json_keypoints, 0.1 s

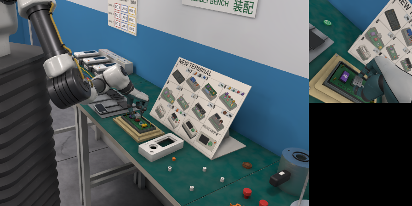R 295 -434 57, 0 -3 -100, 77 -64 2, 11, tips 15 28 124, 15 64 126, 7 45 63, -10 42 56, -22 42 51. Base. Camera -791 -803 625, 88 24 -41, 29 -96 5
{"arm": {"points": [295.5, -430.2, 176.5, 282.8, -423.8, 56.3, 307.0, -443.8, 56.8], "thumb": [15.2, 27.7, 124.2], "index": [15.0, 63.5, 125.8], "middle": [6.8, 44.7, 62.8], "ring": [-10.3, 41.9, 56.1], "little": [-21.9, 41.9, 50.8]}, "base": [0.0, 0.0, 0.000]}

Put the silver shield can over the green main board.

{"arm": {"points": [292.9, -436.8, 177.3, 285.7, -430.2, 57.3, 301.1, -442.9, 57.3], "thumb": [16.1, 40.1, 121.2], "index": [16.8, 50.7, 122.0], "middle": [6.8, 44.8, 62.8], "ring": [-10.5, 42.1, 56.0], "little": [-21.4, 41.9, 50.6]}, "base": [0.1, 0.1, 0.000]}
